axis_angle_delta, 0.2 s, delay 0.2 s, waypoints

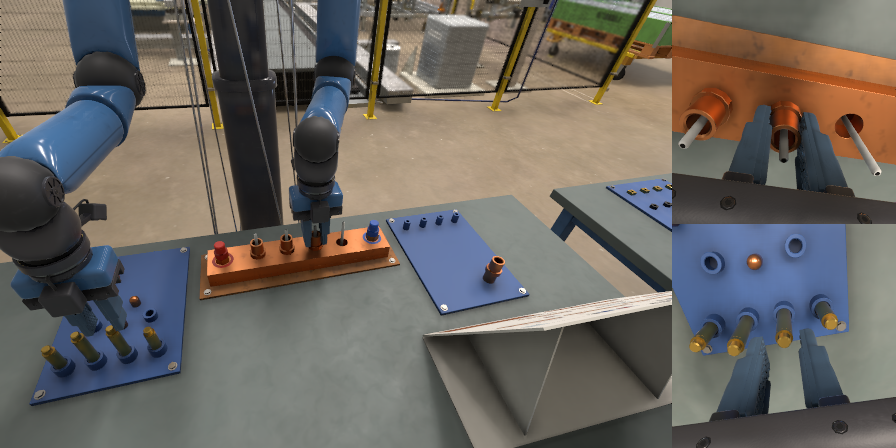R 570 -247 104, 0 0 -100, -1 100 0, 28. L 411 97 58, 0 0 -100, -1 100 0, 24. Base. Camera 912 -15 539, -72 22 -65, 25 97 5

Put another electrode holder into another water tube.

right position: 0.0 0.1 0.0; rotation: -0.46 -0.89 0.07 0.3
left position: 0.0 0.0 0.0; rotation: -0.42 0.23 0.88 0.1; gripper: 4.1
